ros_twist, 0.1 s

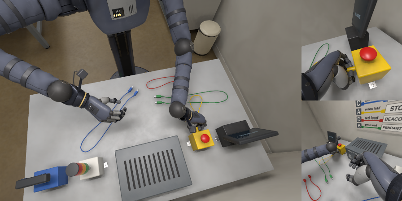R 498 -172 234, -12 68 -72, 98 17 0, 26, tips 15 26 124, 21 67 125, 4 68 125, -12 68 122, -28 70 109. L 707 140 35, 42 -4 -91, -9 -100 0, 1, tips 13 -35 106, 19 -57 108, 7 -45 63, -10 -43 56, -22 -42 51. Base. Camera 743 -163 826, -34 18 -92, 42 91 2

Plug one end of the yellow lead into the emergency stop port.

right_twist: {linear: {x: 0.000, y: 0.000, z: 0.000}, angular: {x: 0.00, y: 0.00, z: 0.00}}
right_gripper: {position: 0.026}
right_thumb: {thumb_x: 0.000, thumb_y: 0.000, thumb_z: 0.000}
right_index: {index_x: 0.000, index_y: 0.000, index_z: 0.000}
right_middle: {middle_x: 0.000, middle_y: 0.000, middle_z: 0.000}
right_ring: {ring_x: 0.000, ring_y: 0.000, ring_z: 0.000}
right_little: {little_x: 0.000, little_y: 0.000, little_z: 0.000}
left_twist: {linear: {x: -0.006, y: 0.005, z: -0.004}, angular: {x: 0.00, y: 0.00, z: 0.00}}
left_gripper: {position: 0.007}
left_thumb: {thumb_x: -0.006, thumb_y: 0.066, thumb_z: 0.021}
left_index: {index_x: -0.016, index_y: -0.082, index_z: 0.024}
left_middle: {middle_x: 0.000, middle_y: -0.008, middle_z: 0.017}
left_ring: {ring_x: 0.000, ring_y: 0.011, ring_z: 0.016}
left_little: {little_x: 0.004, little_y: 0.015, little_z: 0.034}
cmd_vel: {linear: {x: 0.000, y: 0.000}, angular: {z: 0.00}}
